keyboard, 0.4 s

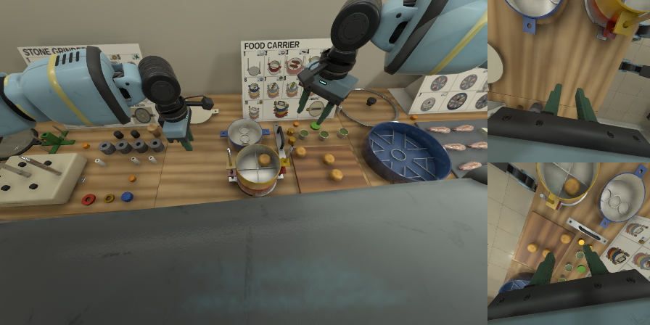R 191 333 349, -3 100 -3, -71 0 70, 55. L -172 413 308, 0 100 0, 5 0 -100, 27. Base. Head -6 60. Camera 560, 0 87 50, 100 0 0

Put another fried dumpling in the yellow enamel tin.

R> d28 f58 w10 k5 j5
